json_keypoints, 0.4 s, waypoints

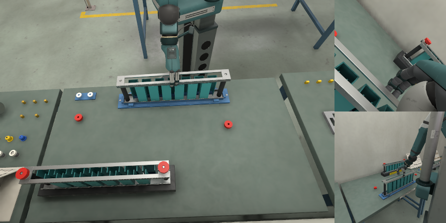R 227 420 158, 4 -3 -100, 33 94 -1, 46, tips 15 15 124, 24 77 125, 6 77 125. Base. Camera 420 900 773, -16 -48 -86, -93 37 -4
{"arm": {"points": [222.1, 423.2, 277.6, 215.8, 388.4, 158.2, 238.1, 451.0, 157.3], "thumb": [15.4, 15.2, 124.3], "index": [23.7, 76.7, 125.4], "middle": [6.1, 76.7, 125.4]}, "base": [0.0, 0.0, 0.000]}

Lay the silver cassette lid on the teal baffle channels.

{"arm": {"points": [223.3, 422.7, 266.6, 219.6, 394.6, 147.2, 237.0, 443.5, 146.4], "thumb": [16.3, 36.3, 120.3], "index": [22.8, 66.2, 124.0], "middle": [6.4, 64.9, 122.1]}, "base": [0.0, 0.0, 0.001]}
